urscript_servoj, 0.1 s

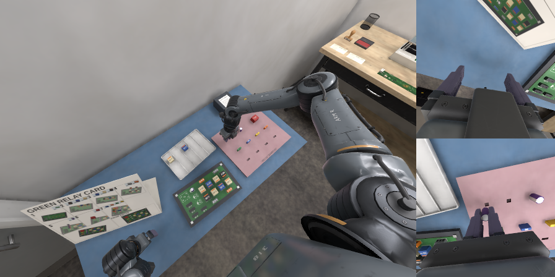R joints 73 51 -113 85 -53 -7 -58, 449 -369 928, 0 0 -100, 2 -100 0, 16. L joints -27 5 -5 125 14 -98 2, 276 250 960, 0 0 -100, 17 -99 0, 94. Torso joints 626. Base. Camera 209 -38 1737, 34 -27 -90, -61 -79 0
servoj([1.2738, 0.8946, -1.9742, 1.4757, -0.9198, -0.1271, -1.0169]) # right
rq_move(210) # right
servoj([-0.4667, 0.0799, -0.0818, 2.1738, 0.2486, -1.7059, 0.0299]) # left
rq_move(0) # left
set_torso([0.626])
set_base([0.000, 0.000, 0.0000])

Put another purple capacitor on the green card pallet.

servoj([1.3013, 0.9025, -1.9446, 1.6170, -0.9945, -0.1900, -0.8998]) # right
rq_move(232) # right
servoj([-0.4677, 0.0804, -0.0794, 2.1751, 0.2485, -1.7067, 0.0282]) # left
